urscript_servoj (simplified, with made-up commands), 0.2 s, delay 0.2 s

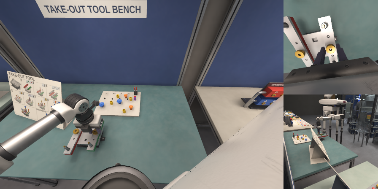R joints -73 96 92 132 87 85 151, 595 44 95, 0 0 -100, -49 -87 0, 36. Torso joints 682. Base. Camera 241 -40 628, 62 -35 -70, -49 -87 0
servoj([-1.2738, 1.6672, 1.5977, 2.3015, 1.5174, 1.4874, 2.6344])
rq_move(173)
set_torso([0.682])
set_base([0.000, 0.000, 0.0000])

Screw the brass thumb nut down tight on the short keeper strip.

servoj([-1.2726, 1.6918, 1.6093, 2.3012, 1.5061, 1.4622, 1.8726])
